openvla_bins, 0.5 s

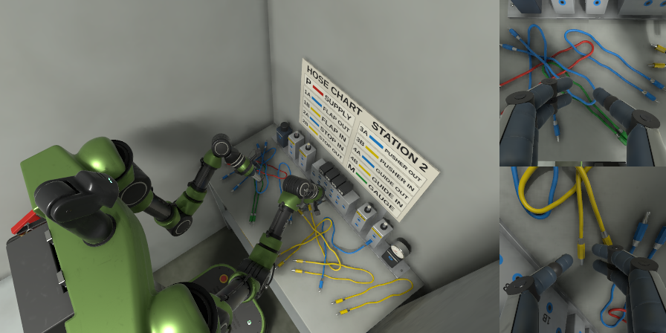R 253 162 1315, 9 47 88, -97 22 -2, 24, tips 0 -21 146, 12 20 147, -12 20 147. L 37 24 1320, 48 22 85, 48 74 -47, 25, tips 0 21 145, 12 -21 147, -12 -21 147. Base. Camera 1277, -10 -52 -85

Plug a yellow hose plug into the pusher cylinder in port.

131 134 137 125 135 137 48 128 128 128 128 128 128 128 128 128 128 128 128 128 128 128 50 128 128 128 128 128 128 128 128 128 128 128 128
